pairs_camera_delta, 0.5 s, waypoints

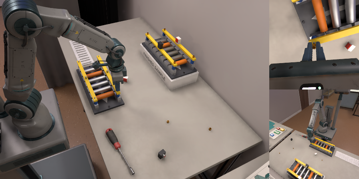R -83 -10 1031, -1 70 72, -19 -70 68, 9. Base. Camera 843, 1 -69 -72

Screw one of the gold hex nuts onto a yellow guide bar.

position x=-2 y=+6 z=+7 rotation rx=+0.4 ry=-0.1 rz=+0.2 grip=-9 | base forward=+0 left=+0 turn_left=+0.0
